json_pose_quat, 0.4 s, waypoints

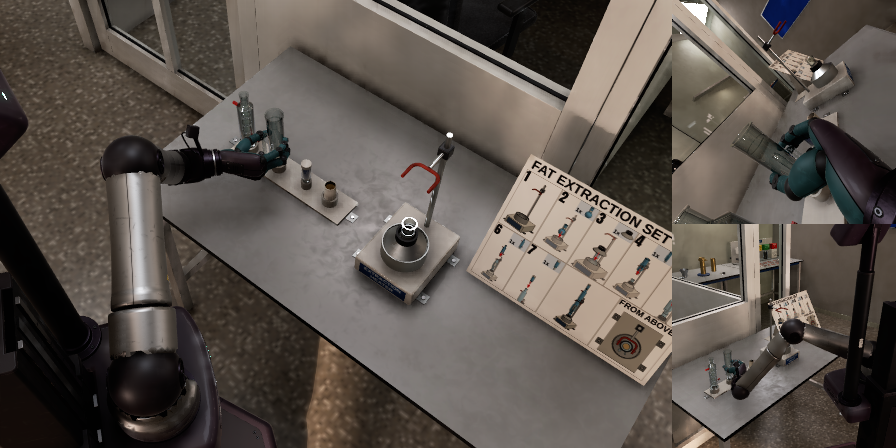R 406 559 115, 82 56 -10, 57 -82 0, 34, tips 15 22 124, 24 70 125, 6 71 125, -10 40 60, -20 39 55. Camera 186 -461 1313, 20 53 -83, 95 -30 3
{"arm": {"position": [0.406, 0.559, 0.115], "rotation": [0.200, -0.710, -0.220, -0.639], "gripper": 0.034, "thumb": [0.015, 0.022, 0.124], "index": [0.024, 0.070, 0.125], "middle": [0.006, 0.071, 0.125], "ring": [-0.010, 0.040, 0.060], "little": [-0.020, 0.039, 0.055]}}

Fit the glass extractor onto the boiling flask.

{"arm": {"position": [0.405, 0.558, 0.138], "gripper": 0.019, "thumb": [0.019, 0.060, 0.110], "index": [0.021, 0.050, 0.119], "middle": [0.005, 0.053, 0.118], "ring": [-0.010, 0.041, 0.057], "little": [-0.021, 0.040, 0.052]}}
